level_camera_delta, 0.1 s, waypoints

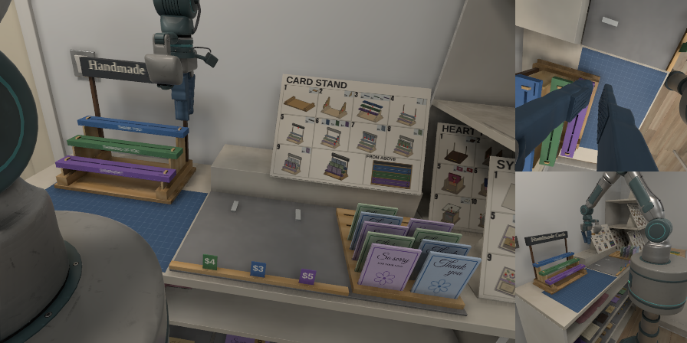R -168 213 709, 2 100 0, -13 0 -99, 13. Base. Camera 478, 4 45 89, 100 -8 0

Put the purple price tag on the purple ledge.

R570537437499500498500 B500499500
